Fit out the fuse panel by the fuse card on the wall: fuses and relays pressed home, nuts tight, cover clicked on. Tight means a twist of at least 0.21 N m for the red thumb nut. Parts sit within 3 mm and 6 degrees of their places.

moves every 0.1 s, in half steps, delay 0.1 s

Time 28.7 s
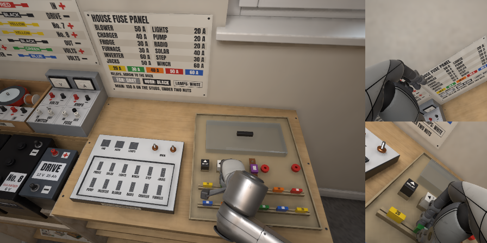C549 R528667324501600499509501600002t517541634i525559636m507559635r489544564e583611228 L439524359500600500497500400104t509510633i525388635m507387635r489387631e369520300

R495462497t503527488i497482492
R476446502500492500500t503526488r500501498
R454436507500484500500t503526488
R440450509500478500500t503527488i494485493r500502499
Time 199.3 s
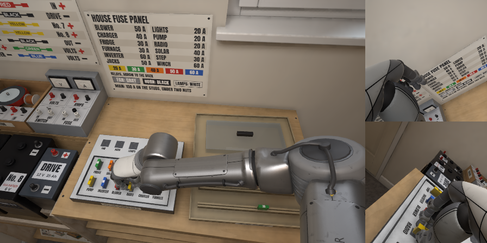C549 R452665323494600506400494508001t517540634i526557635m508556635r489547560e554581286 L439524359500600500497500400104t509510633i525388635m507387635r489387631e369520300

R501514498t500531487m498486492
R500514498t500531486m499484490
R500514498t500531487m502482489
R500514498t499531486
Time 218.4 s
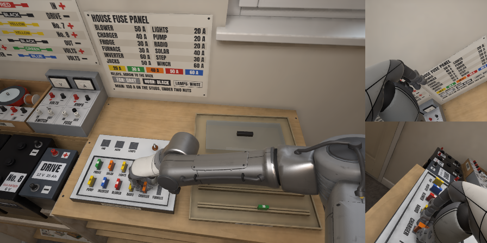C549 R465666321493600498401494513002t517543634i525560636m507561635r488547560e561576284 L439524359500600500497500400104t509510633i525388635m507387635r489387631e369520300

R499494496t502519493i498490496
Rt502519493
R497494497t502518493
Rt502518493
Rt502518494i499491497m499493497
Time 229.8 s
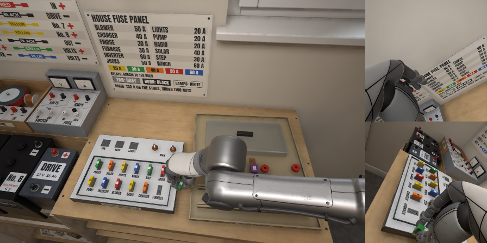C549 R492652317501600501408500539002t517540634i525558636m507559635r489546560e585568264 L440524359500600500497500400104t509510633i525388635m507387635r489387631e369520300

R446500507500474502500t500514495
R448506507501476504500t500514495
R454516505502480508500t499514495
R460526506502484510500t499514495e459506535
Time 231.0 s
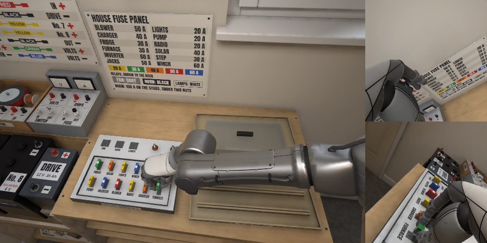C549 R475661320495600502401494512002t517540634i525558636m507558635r489546560e570568280 L439524359500600500497500400104t509510633i525388635m507387635r489387631e369520300

R497498497t499514495
Rt499514495
Rt499514495
R499504496t499514495
R499508494498502500500t499514495
R499510494t499514495
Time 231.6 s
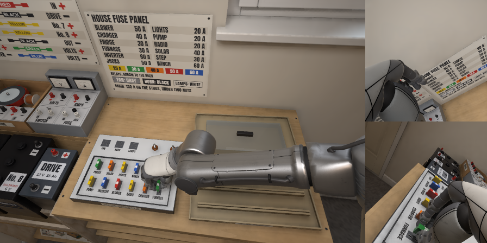C549 R475661320495600502401494512002t517540634i525558636m507558635r489546560e570569279 L439524359500600500497500400104t509510633i525388635m507387635r489387631e369520300

R499506496498502499500t499514495
R499504496t499514495
Rt498514495
R499502496t498514495
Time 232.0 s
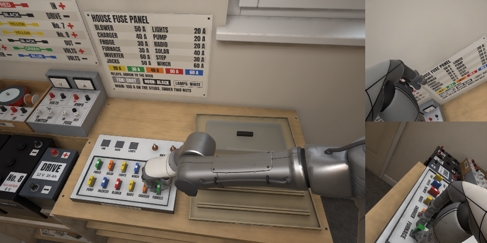C549 R476663319495600500401495514002t517540634i525558636m507558635r489546560e569570280 L439524359500600500497500400104t509510633i525388635m507387635r489387631e369520300

R500502498t498514495m499494497
R500504498t498514495
R499504496t498514495
R499506496t498514495
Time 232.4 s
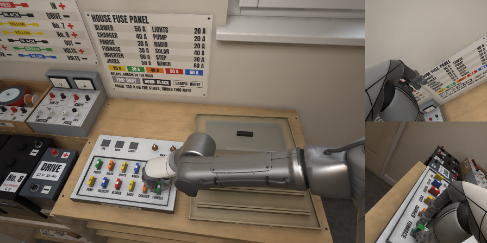C549 R476664320495600500401495514002t517540634i525558636m507558635r489546560e569570280 L439524359500600500497500400104t509510633i525388635m507387635r489387631e369520300

R497506497t498514495
R498506499t498514495
R500504498t498514495
R500498498t498513495
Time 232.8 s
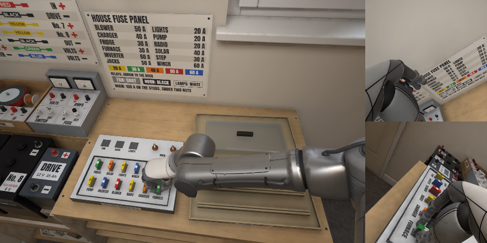C549 R475665320495600500401495514002t517540634i525558636m507558635r489546560e569571280 L439524359500600500497500400104t509510633i525388635m507387635r489387631e369520300

R499498496t498513496
Rt498514496
Rt498514496
Rt498514495
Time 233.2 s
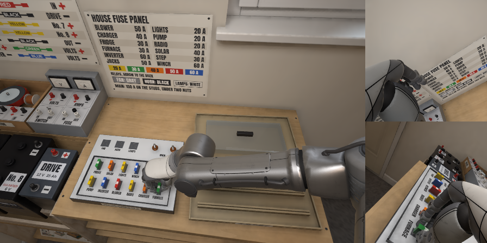C549 R475665320495600500401495514002t517539634i525558636m507558635r489546560e569571280 L439524359500600500497500400104t509510633i525388635m507387635r489387631e369520300

Rt497514495
Rt497514495
R499500496t499523491i498487494m499490495r500500501
R499502496t500528488i497485493m499488494
R499506496t500529487i496484493m499487493
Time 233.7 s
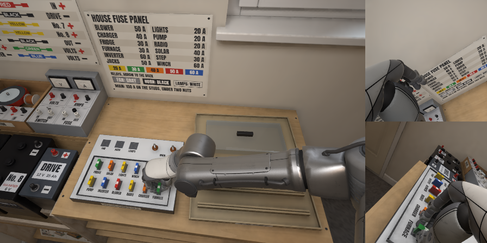C549 R476665320495600500401495514002t517540634i526557635m507558635r489546560e569571280 L439524359500600500497500400104t509510633i525388635m507387635r489387631e369520300

R499508496t500529487
R499508496t500528487r500500499
R500510498t499528488m499487494
R500512498t499528488
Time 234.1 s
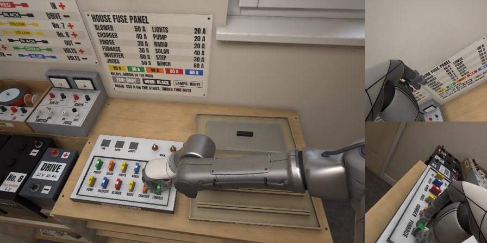C549 R475665319495600501401495513001t517540633i525558636m507558635r489546560e569571280 L439524359500600500497500400104t509510633i525388635m507387635r489387631e369520300

R499514496t499528488
R499514496t499528488
R499512496t499528488
R499512496t499528488
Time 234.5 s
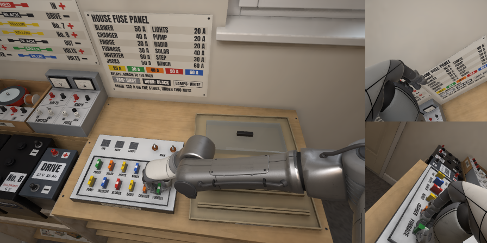C549 R475666320495600501401495513001t517540634i525558636m508558635r489546560e568572280 L439524359500600500497500400104t509510633i525388635m507387635r489387631e369520300

R499514496t499528488
Rt499528488
Rt499528488
Rt499528488
Rt499528488
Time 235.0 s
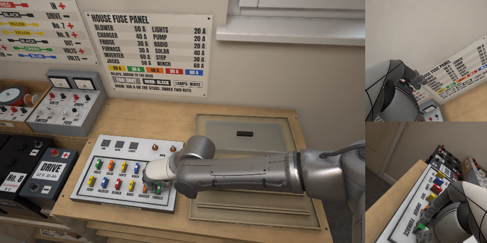C549 R475666320495600501401495513001t517540634i525557636m508558635r489546560e568572280 L439524359500600500497500400104t509510633i525388635m507387635r489387631e369520300

Rt499528488
R499512496t498524490i497486494m498489495
R499506496t498522492i498487495m498491496
R499502496t497520492i498488495
R499498496t497519493i497489496m499492496
R499496496t497518493i497491496
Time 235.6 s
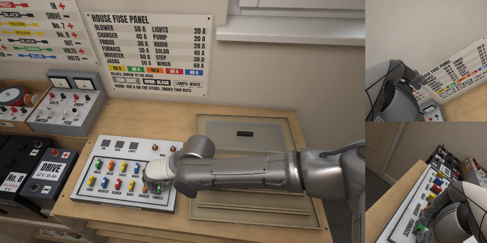C549 R475666320495600500401495514002t517540634i527557636m507558635r489546560e568572280 L439524359500600500497500400104t509510633i525388635m507387635r489387631e369520300

R499494496t497517494m499493497
Rt497517494
Rt497517494
R499494496t497516494i497491497
Rt497516494
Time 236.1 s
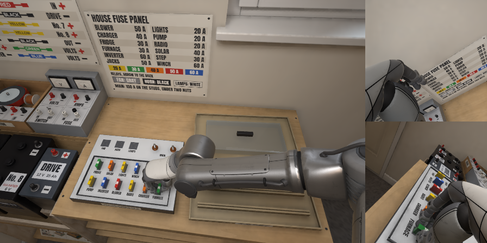C549 R475666320495600500401495514002t517539634i527558636m506558636r489546560e569572279 L439524359500600500497500400104t509510633i525388635m507387635r489387631e369520300

Rt497515495m500494497
Rt498507498i499496499m500497499
R497496497t500501500i501500500m500499500
Rt500500499m500501500
R499496496t500500499i500501499
R499492496t500500499i500501499m500501499
R499486496t500499500i500502500m500502500
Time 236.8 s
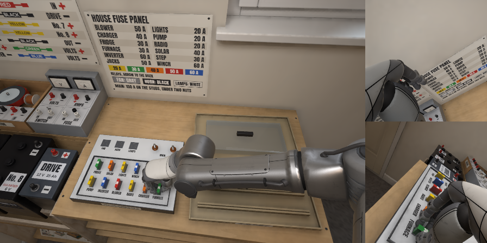C549 R475666320495600500401495514006t516537634i527559636m506560636r489546560e569572279 L439524359500600500497500400104t509510633i525388635m507387635r489387631e369520300

R497476497t499496500i500506499m499506499r500499501
R497470497t499493500i500511499m500509499r500498505
R500466498t499494501i499508500m500507500r500499506
R501466498t500498500r500499506
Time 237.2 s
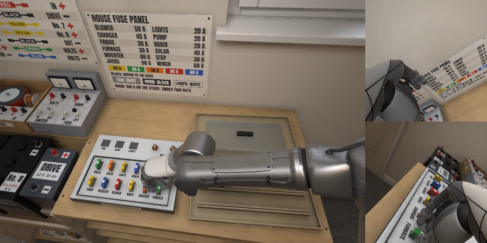C549 R475661320495600500401495514015t516533634i527565635m506565635r489545561e570569279 L439524359500600500497500400104t509510633i525388635m507387635r489387631e369520300

R500474498t500501500i499500500r500499506
Rt500502500r500499505
R497496497i500499500
Rt500501500r500500502
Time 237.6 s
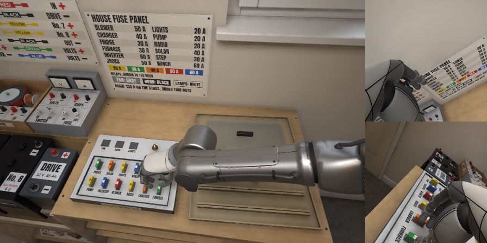C549 R476656320495600500401495514021t515531634i526569635m506569636r489544569e571566279 L439524359500600500497500400104t509510633i525388635m507387635r489387631e369520300

hold
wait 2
R499500496
hold
hold
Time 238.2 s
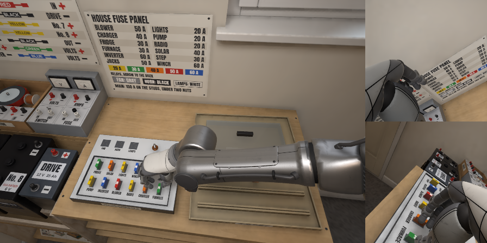C549 R476657319495600500401495514020t516532634i526568635m506569636r489544571e571566279 L439524359500600500497500400104t509510633i525388635m507387635r489387631e369520300

Ri500501500
R501494498500498500500t500498500i500502500m500502500
R506490499501494498500
R515484502501488496500t499495500i500505500m500505500
R524480504500482494500t500499500i500501500m500501500
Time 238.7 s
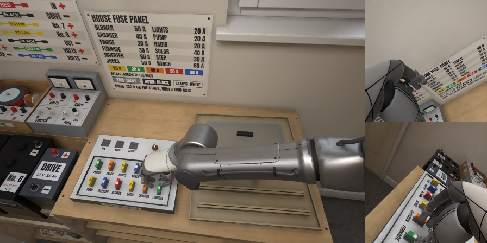C549 R477656320496600501401496510023t515531634i526570635m506571636r489544571e571565279 L439524359500600500497500400104t509510633i525388635m507387635r489387631e369520300

R531478507502480493500t499496500i500504500m500504500
R533482508500478494500t499494500i500506500m500506500
R535490510499474496500t499492500i500508500m500508500
R538498511500472498500
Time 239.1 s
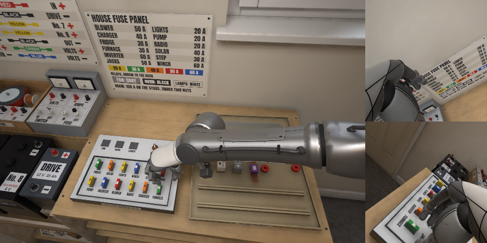C549 R484652322500600502400500495035t514525634i526576636m506577636r489544571e572559280 L439524359500600500497500400104t509510633i525388635m507387635r489387631e369520300

R538500511500470498500e493512504
R540496511498468499500
R542496510498466499500
R544496512500464498500
